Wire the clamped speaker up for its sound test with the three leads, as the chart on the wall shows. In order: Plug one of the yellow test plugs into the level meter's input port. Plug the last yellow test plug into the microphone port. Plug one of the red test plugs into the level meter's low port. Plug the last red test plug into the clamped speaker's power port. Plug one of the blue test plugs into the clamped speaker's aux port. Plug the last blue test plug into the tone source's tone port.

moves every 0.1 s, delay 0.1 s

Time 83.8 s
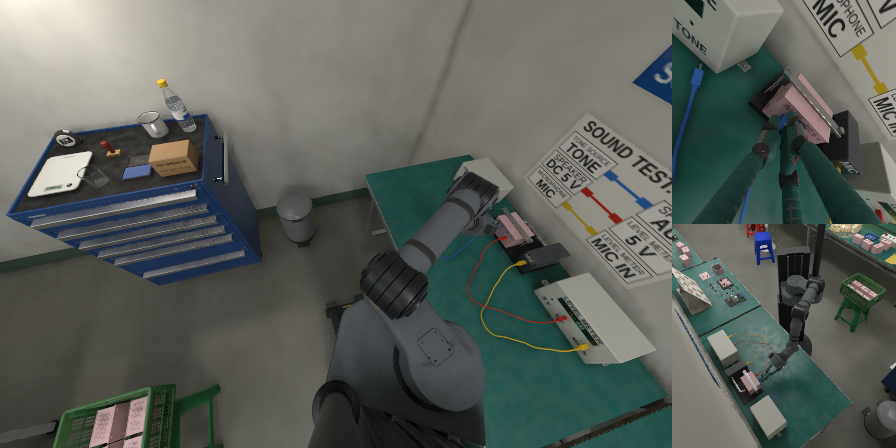C558 R656696369583551522550414513013e576605334

hold
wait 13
R498499499500500500514
R498499499500500500513
hold
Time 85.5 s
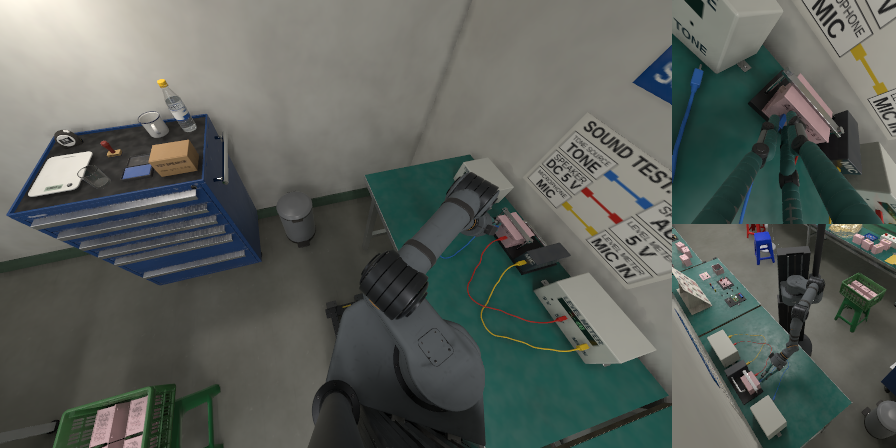C558 R656696369583551522549414513017e576605334

hold
R499499500499500500504
R496494499
R490487499
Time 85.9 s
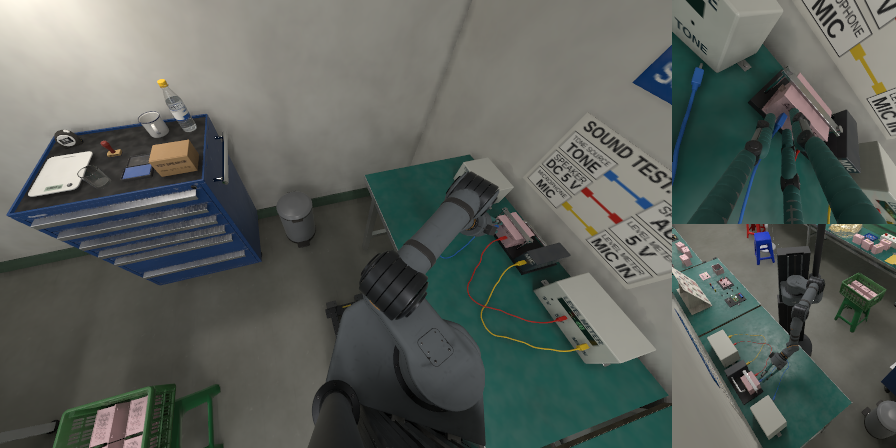C558 R655695368583551522550414514029e576605334

R484478500500498500500
R480476504500494500500
R483485511500488500500
R487497518500484500500
